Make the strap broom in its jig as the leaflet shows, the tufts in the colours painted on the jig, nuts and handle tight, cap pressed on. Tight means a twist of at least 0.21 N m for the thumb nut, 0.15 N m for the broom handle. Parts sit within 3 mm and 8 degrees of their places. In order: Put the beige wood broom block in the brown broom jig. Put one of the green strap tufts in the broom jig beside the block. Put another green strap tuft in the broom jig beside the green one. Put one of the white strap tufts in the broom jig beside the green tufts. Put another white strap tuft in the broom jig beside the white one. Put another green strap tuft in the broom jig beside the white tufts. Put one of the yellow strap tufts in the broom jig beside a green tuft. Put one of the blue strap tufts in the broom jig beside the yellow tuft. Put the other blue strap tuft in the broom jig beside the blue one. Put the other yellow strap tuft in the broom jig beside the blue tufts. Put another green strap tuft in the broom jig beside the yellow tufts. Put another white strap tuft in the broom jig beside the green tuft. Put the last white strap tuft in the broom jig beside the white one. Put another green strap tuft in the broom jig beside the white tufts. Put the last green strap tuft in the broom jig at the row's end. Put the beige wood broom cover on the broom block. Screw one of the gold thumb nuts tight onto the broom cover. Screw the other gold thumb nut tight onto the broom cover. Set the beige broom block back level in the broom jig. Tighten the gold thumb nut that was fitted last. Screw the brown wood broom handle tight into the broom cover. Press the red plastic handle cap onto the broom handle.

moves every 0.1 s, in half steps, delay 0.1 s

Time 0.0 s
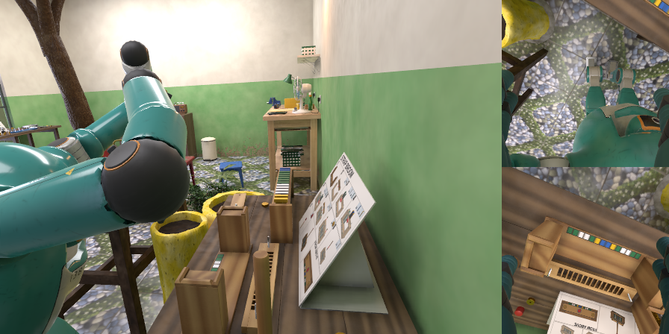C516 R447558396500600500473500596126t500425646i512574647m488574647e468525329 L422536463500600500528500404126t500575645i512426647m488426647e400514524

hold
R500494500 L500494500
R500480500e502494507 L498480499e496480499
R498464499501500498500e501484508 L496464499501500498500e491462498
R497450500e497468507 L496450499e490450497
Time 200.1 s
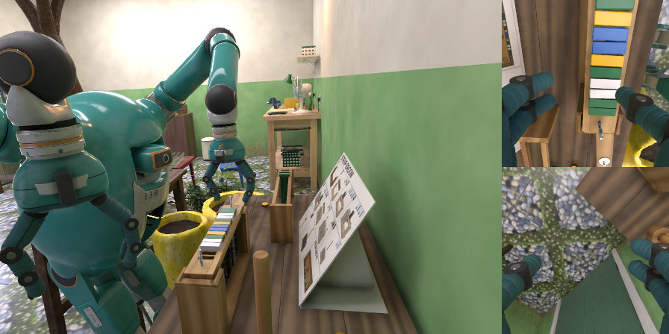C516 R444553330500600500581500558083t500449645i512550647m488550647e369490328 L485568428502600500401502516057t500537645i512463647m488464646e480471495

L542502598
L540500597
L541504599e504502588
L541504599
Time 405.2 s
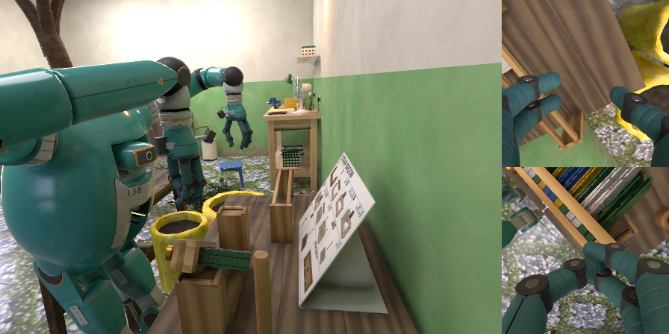C516 R463555389499600501572501430000t500509638i512506644m488496643e418506330 L484553515500600500426500567046t500532645i512469646m488469646e447494580

Rt500498502i500499499m500498499
Rt500497502m500499499
Ri500499500
Rt500499501i500497499m500497498
Rt500500501i500496499m500496498
Rt500498502i500498499m500497498
Rt500497502i500499499m500498499
Rt500495503m500499500
Rt500496502m500499499
Rt500497502m500498498
Rt500496503i500499500m500499499
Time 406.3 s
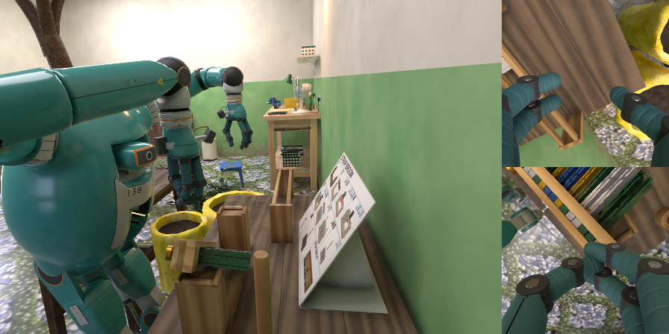C516 R463555389499600501572501430000t500508638i512507644m488497644e418506330 L484553515500600500426500567046t500532645i512469646m488469646e447494580

Rt500499501i500497499m500497498
Rt500500501i500496498m500496497
Ri500496498
Rt500502499i500495498m500494497
Rt500502499m500494497
Rt500501500m500495498
Rt500498502i500498499m500497499
Rt500497502i500499499m500499499
Rt500495503i500501500m500500499
Rm500500499
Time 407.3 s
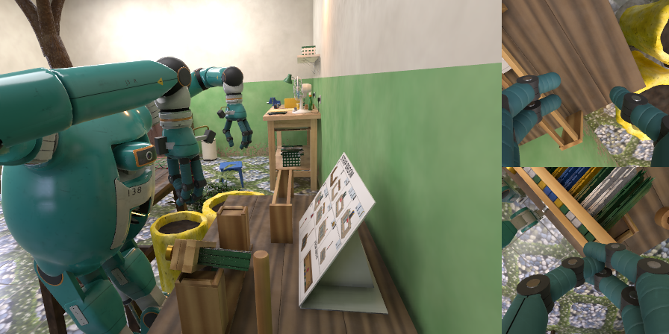C516 R463555389499600501572501430000t500508638i512507644m488497644e418506330 L484553515500600500426500567046t500532645i512469646m488469646e447494580

Rt500498502i500497499m500497498
Rt500501500i500495498m500495497
hold
Rt500498502i500497499m500497499
Ri500498499
Rt500497502m500498499
Rt500494503i500501500m500500499
hold
Rt500496503i500500499m500499499
Rt500499501i500497498m500497498
Rt500502500i500495498m500494497
Rt500504498i500492497m500492496
Rt500507496i500490496m500490494
Rt500502499i500494498m500494497
Rt500500501i500497499m500497498
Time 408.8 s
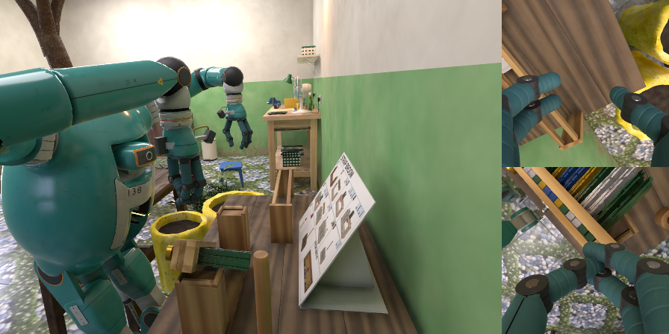C516 R463555389499600501572501430000t500509638i512506644m488496643e418506330 L484553515500600500426500567046t500532645i512469646m488469646e447494580

Rt500494503i500502500m500501500
Rt500493505i500503501m500502501
Rt500495503i500501500m500500499
Rt500498502i500497499m500497498
Rt500497502i500498499m500498498
Rt500498501i500497498m500497498
hold
Rt500499501m500496498
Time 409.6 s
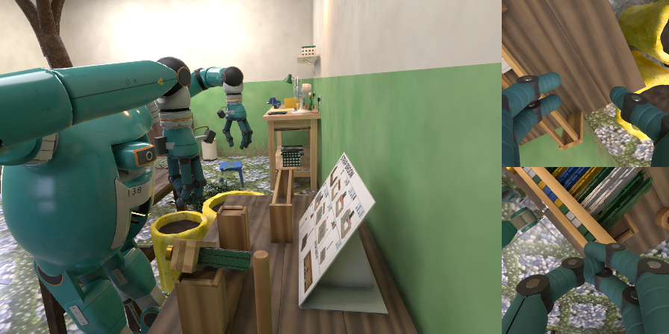C516 R463555389499600501572501430000t500508638i512507644m488497643e418506330 L484553515500600500426500567046t500532645i512469646m488469646e447494580

Rt500501500i500495498m500495497
Rm500495497
hold
Rt500502500i500495498m500494497
Rm500495497
Rt500499501i500497499m500496498
Rt500497502i500498499m500498499
hold
Ri500499499
Rt500497503m500498499
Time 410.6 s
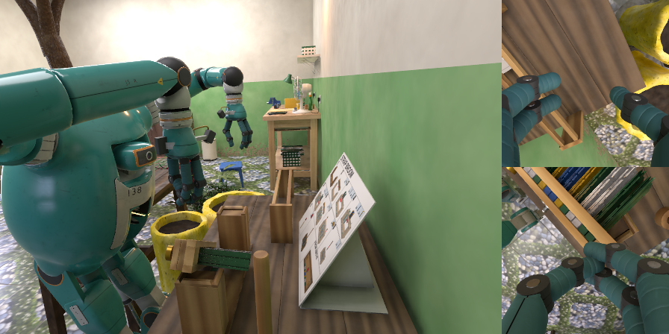C516 R463555389499600501572501430000t500509638i512507644m488497644e418506330 L484553515500600500426500567046t500532645i512469646m488469646e447494580

Rt500497502
Rt500498502i500497499m500497498
Ri500498499m500497498
hold
Rt500497502m500498498
hold
Rm500497498
Rt500500501i500496498m500495497
Rt500501500i500495498
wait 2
Rt500499501i500496499m500496498
hold
Rt500498501i500497498m500497498
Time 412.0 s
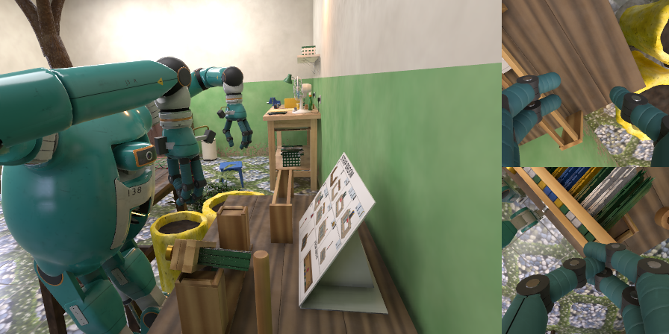C516 R463555389499600501572501430000t500509638i512507644m488497644e418506330 L484553515500600500426500567046t500532645i512469646m488469646e447494580

Rt500496503i500500499m500499499
Rt500495503
Rt500499501i500497499m500496498
Rt500501500i500494498m500494497
hold
Rt500497502i500499499m500498499
Rt500495503i500501500m500501500
Rt500494504
Rt500497503i500499500m500499499
Rt500498502i500498499m500497498
hold
Rt500497502m500498499
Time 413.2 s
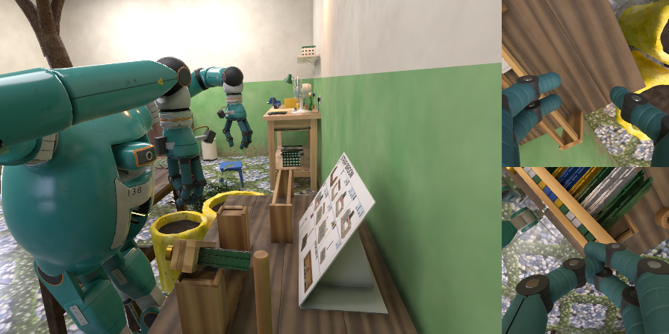C516 R463555389499600501572501430000t500508638i512507644m488497644e418506330 L484553515500600500426500567046t500532645i512469646m488469646e447494580

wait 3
Ri500499500
hold
Rt500496503
Rt500495503i500500499m500500499
Ri500501500m500501500 L502500501
Rm500500499 L504500501 B498499500
Rt500500501i500496498m500496497 L509500502 B496498500
Rt500501500m500495497 L512500502 B494497500
Rt500502499i500494497m500494497 L515500504 B492496500
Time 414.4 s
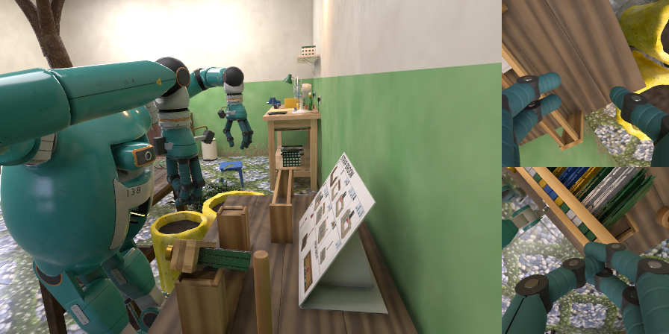C516 R462555388499600501572501430000t500509638i512507644m488497643e417506329 L484553515500600500426500567046t500532645i512469646m488469646e446494580

L521500506 B490496500
Rt500503498i500493497m500493496 L523498506 B489495500
Rm500493496 L526498506 B488494500
Rt500500501i500496499m500496498 L528500507 B487494500
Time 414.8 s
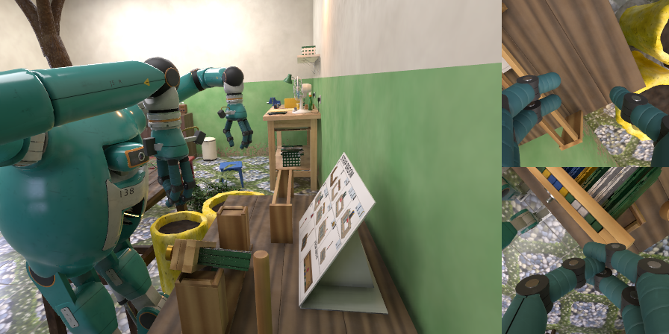C516 R456554387499600501572501430000t500509638i512506644m488496643e412506328 L484553515500600500426500567046t500532645i512469646m488469646e442494577

Rt500499501 L529500505 B486494500
Rt500498502i500497499m500498499 L529500508 B486493500
Rt500496503i500500499m500499500 L531500509 B486493500
Rt500495504i500501500m500500499 L531500507 B486493500
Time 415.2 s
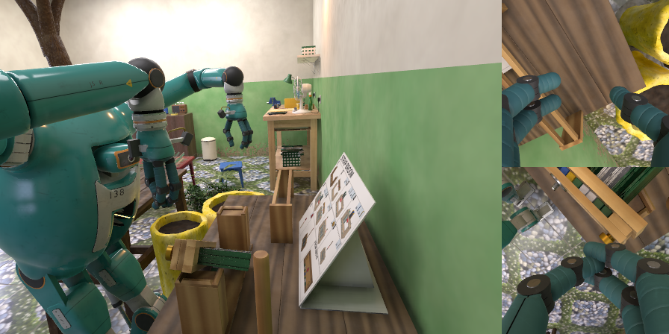C516 R450554386499600501572501430000t500508638i512507644m488497644e405506327 L484553515500600500426500567046t500532645i512469646m488469646e438495574

Rm500500499 L531500507 B486493500
Rt500496502i500499499m500498498 L529500508 B486494500
Rt500499500i500496498m500495497 L526500506 B487494500
Rt500501500i500495498m500494497 L523500506 B489495500
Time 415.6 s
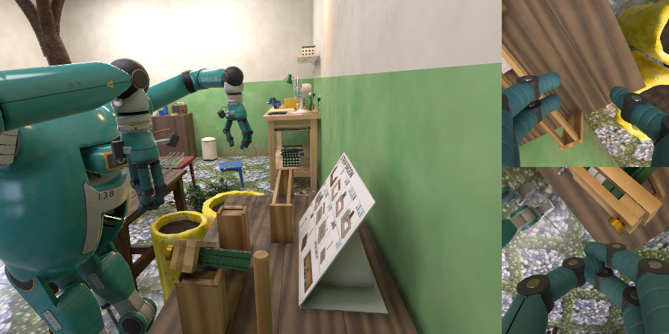C516 R443555384499600501572501430000t500509638i512507644m488497643e399506325 L484553515500600500426500567046t500532645i512469646m488469646e435496571

Rt500502499i500494497m500494496 L522500505 B490495500
L520502503 B492496500
Rt500500501i500496498m500496497 L515502504 B493497500
Rt500504498i500493497m500493496 L510500503 B495498500
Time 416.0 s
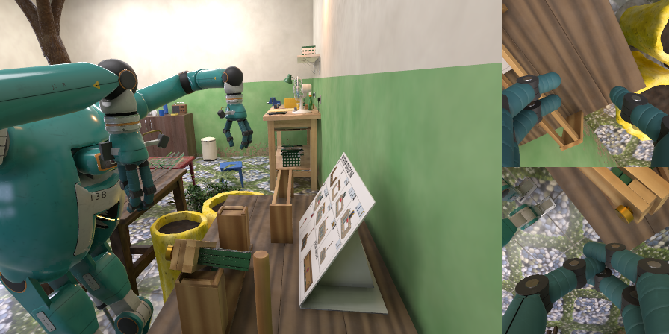C516 R439555383499600501572501430000t500509638i512506644m488496643e395506324 L484553515500600500426500567046t500532645i512469646m488469646e432496569

Rt500502499i500494498m500494497 L506500502
Ri500494497
Rt500500501i500495498m500495498
Rt500498502i500497499m500497499
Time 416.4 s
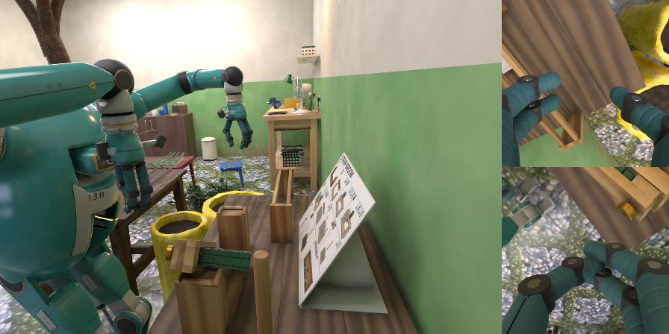C516 R439555383499600501572501430000t500509638i512507644m488496643e394506324 L484553515500600500426500567046t500532645i512469646m488469646e432496569

Ri500498499m500498499
Rt500495503i500501500m500500499
Rt500494503m500500499
Rt500496503i500499500m500499499
Rt500500501i500496498m500495497
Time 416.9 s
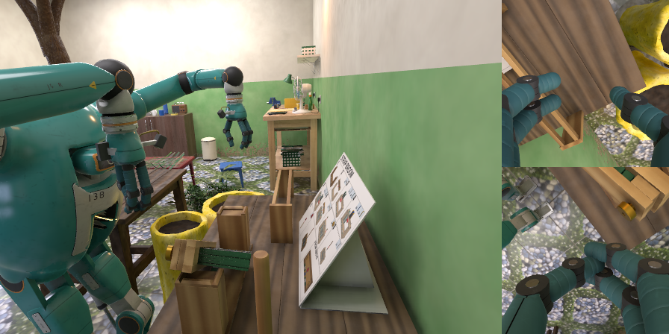C516 R439555383499600501572501430000t500509638i512507644m488497644e394506324 L484553515500600500426500567046t500532645i512469646m488469646e432496569

Ri500495498
Rt500499501i500497498m500497498
Rt500498501i500497499
hold
Rt500499501m500496498
hold
Rt500498502i500498499m500497499
Rt500497502i500499499m500498499
Rt500496503i500500499m500499500
Rt500495503i500501500m500500499
Rt500497503i500499500m500499499
Rt500498502i500498499m500498498
Rt500500501i500496499m500496498
Rt500498502i500498499m500497499
Rt500498501m500497498
Rt500496503i500500499m500499500
Rt500495503i500501500m500500499
Rt500497503i500499500m500499499
Rt500498502i500498499m500497498
Rt500500501i500496499m500496498
Rt500498501i500497498m500497498
Ri500498499
Rt500497502i500499499m500498499
Rt500499501i500497499m500497498
Rm500496498
Rm500497498
Rt500498502i500498499
Rm500498499
hold
hold
Rt500497502i500499499m500498499
hold
hold
Rt500498502i500498499
Rm500497498
hold
hold
Rt500499501i500497499
hold
hold
Rt500497502i500498499m500498499
hold
Ri500499499
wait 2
Rt500498501i500498499m500497498
Rt500500501i500496499m500496498
Rt500502500i500495498m500494497
Rt500503499i500494497m500493496
Rt500497502i500499499m500499499
Rt500495503i500501500m500501500
Ri500501500m500500499
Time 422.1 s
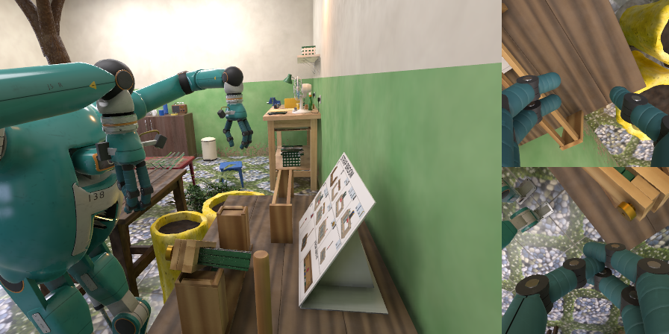C516 R439555383499600501572501430000t500508638i512507644m488497644e394506324 L484553515500600500426500567046t500532645i512469646m488469646e432496569

Rt500498502i500497499m500497498
Rt500500501i500496498m500495497
Rt500501500i500495498m500495497
Rt500499501i500496498m500496498
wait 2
Rt500498502i500497499m500497498
hold
Ri500498499
Rt500497502i500499499m500498499
hold
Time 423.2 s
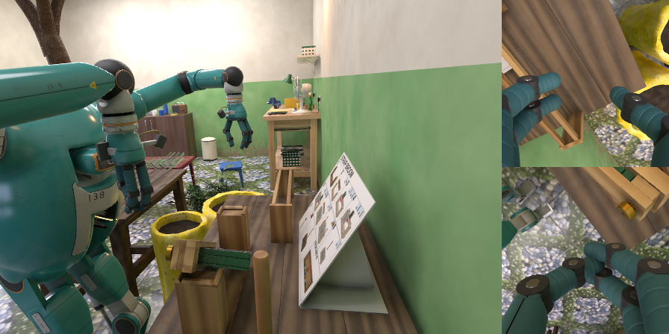C516 R439555383499600501572501430000t500509638i512506644m488497643e394506324 L484553515500600500426500567046t500532645i512469646m488469646e432496569

Ri500498499
Rt500499501i500497499m500497498
hold
Rt500498502i500498499
Rt500497502i500499499m500498499
hold
Rt500498502i500498499
Rt500499501i500497499m500497498
hold
Ri500498499
Rt500498502m500498499
Rt500499501i500497499m500497498
hold
Rt500498502i500498499m500498499
hold
hold
Rt500497502i500499499
Rm500499499
Rm500498499
Rt500498501i500498499m500497498
Rt500499501i500497499
Rt500500501i500496499m500496498
Rt500503499i500494497m500494496
Rt500501500i500496498m500496497
Rt500497502i500499499m500498499
Rt500499501i500497499m500497498
Rt500500501i500496498m500496498
Rt500499501i500497499m500496498
Rm500497498
Rt500498502i500498499
Rt500497502m500498499
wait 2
Ri500499500m500498499
Rt500497503m500499499
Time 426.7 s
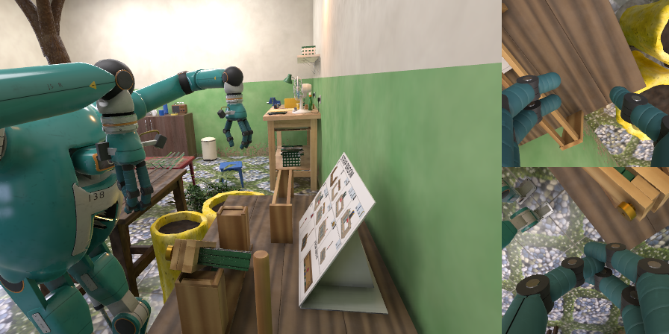C516 R439555383499600501572501430000t500508638i512507644m488497644e394506324 L484553515500600500426500567046t500532645i512469646m488469646e432496569

Rt500496503
Rt500495504i500501500m500501500
Rt500494503
Rt500495503
Rt500497502i500499499m500498499
Rt500499501i500497498m500497498
Rm500496498
Rt500501500i500495498m500495497
Rt500505497i500492496m500492495
hold
Rt500503498i500494497m500493496
Rt500504498i500493497m500493496
Rt500500501i500497499m500496498
Rt500499502
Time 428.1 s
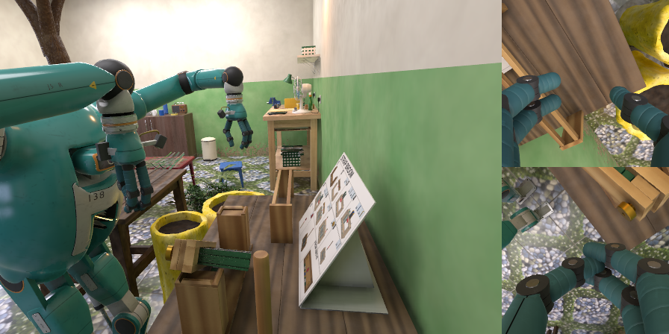C516 R439555383499600501572501430000t500509638i512506644m488496643e394506324 L484553515500600500426500567046t500532645i512469646m488469646e432496569

Rt500498502i500498499m500498499
Rt500497502i500499499m500499499
Rt500496502m500499499
Rt500497502m500498499
Rt500499501i500496499m500496498
Rt500500501
Rt500498502i500498499m500497498
Rt500494504i500501500m500501500
Ri500502500
Rt500496502i500499499m500499499
Rt500498502i500498499m500497499
Rt500499501i500496499m500496498
Ri500497499
Rt500495503i500501500m500500499
Ri500501500
Rt500497502i500499499m500498499
Rt500502500i500494498m500494497
Rt500502499i500494497
Rt500499501i500497499m500497498
Rt500496503i500500499m500500499
Rt500500501i500497499m500496498
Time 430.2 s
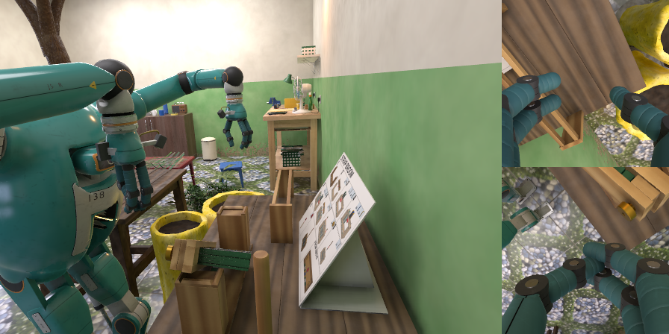C516 R439555383499600501572501430000t500508638i512506644m488497643e394506324 L484553515500600500426500567046t500532645i512469646m488469646e432496569

Rt500498502i500499499m500498499
Rt500500501i500496498m500495497
Rt500497502i500498499m500498499
hold
Rt500498502i500497499
Rt500497502i500498499
Rm500498499
Rt500495503i500499500m500499499
hold
Ri500501500
Rt500494504m500501500
hold
Rt500497502i500499499m500499499
Rt500498501i500498499m500497498
Rt500500501i500496499m500496498
Rt500504498i500493497m500493496
Rt500505497i500492496m500492495
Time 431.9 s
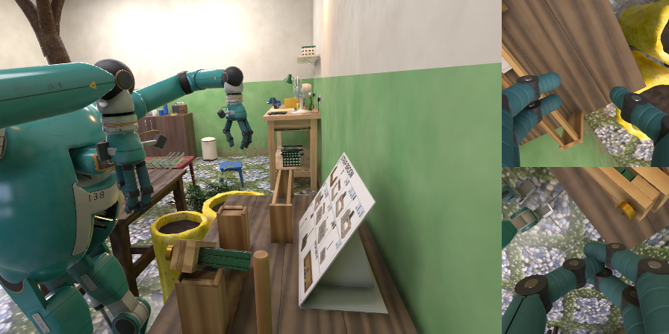C516 R439555383499600501572501430000t500509638i512506644m488496643e394506324 L484553515500600500426500567046t500532645i512469646m488469646e432496569

Rt500499501i500497498m500497498
Rt500499501m500497498
Rt500498502i500498499m500498499
Rt500500501i500496498m500496498
hold
Rt500499501i500497499m500497498
Rt500498501
hold
Rt500497502i500498499m500498499
hold
Rm500498499
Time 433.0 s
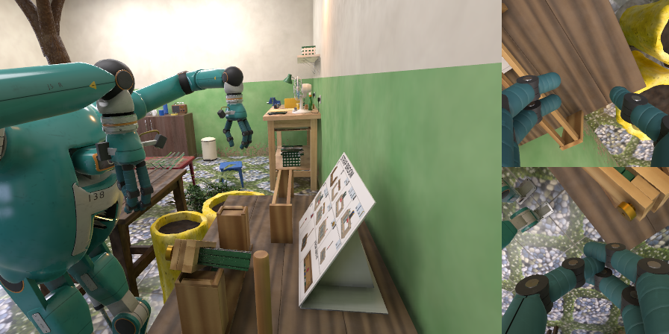C516 R439555383499600501572501430000t500509638i512506644m488496643e394506324 L484553515500600500426500567046t500532645i512469646m488469646e432496569

Ri500499499
Rt500497502m500499499
hold
Rt500499501i500497499m500496498
Rt500502500i500494498m500494497
Rt500502499i500494497m500494496
Rt500498501i500498499m500497498
Rt500496503i500501500m500500499
Rt500501500i500496498m500495497
Rt500499502i500498499m500498499
Rt500500501i500495498m500495498
Ri500496498m500496498
Rt500497502i500498499m500498498
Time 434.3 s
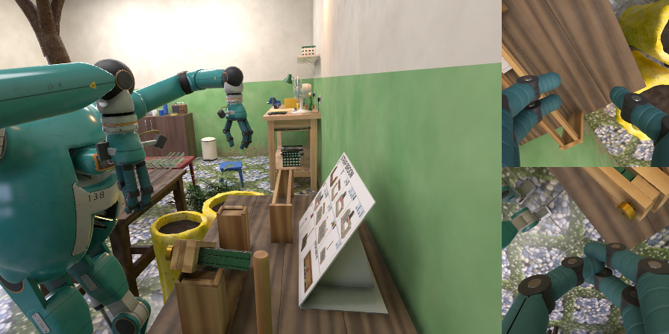C516 R439555383499600501572501430000t500509638i512507644m488497644e394506324 L484553515500600500426500567046t500532645i512469646m488469646e432496569

Rt500495503i500499500m500499499 B493499500
Rt500496503 B479496500
Rt500498501i500497498m500497498 B463493500
Rt500497502i500499499m500498499 B453491500
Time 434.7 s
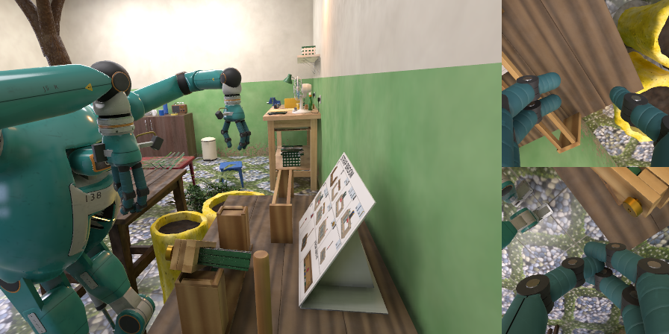C516 R432555383498600501572502430000t500509638i512507644m488497644e386506324 L477554515500600500426500567046t500532645i512469646m488469646e424497569

B452490500
Rt500499501i500497499m500496498 B460492500
Rt500500501i500496499 B476495500
hold
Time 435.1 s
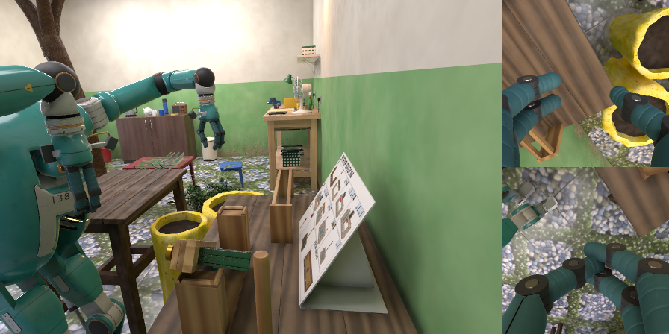C516 R412554383500600501572501430000t500508638i512506644m488497644e369506324 L457553515501600500426501567046t500532645i512469646m488469646e406496569

Rt500498502i500498499m500498499
Rt500494504i500502500m500501500
Rt500493504
Rt500495503i500500499m500500499
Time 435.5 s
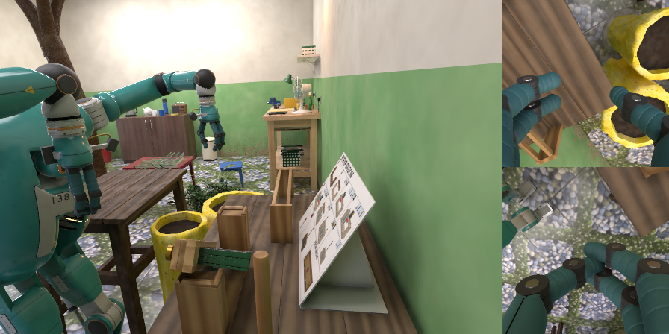C516 R414555383499600501572501430000t500508638i512507644m488497644e369506324 L460554515500600500426500567046t500532645i512469646m488469646e407497569

Rt500499501i500497499m500497498
Rt500501500i500495498m500495497
Rt500502499i500494497m500494496
Rt500501500i500496498m500495497
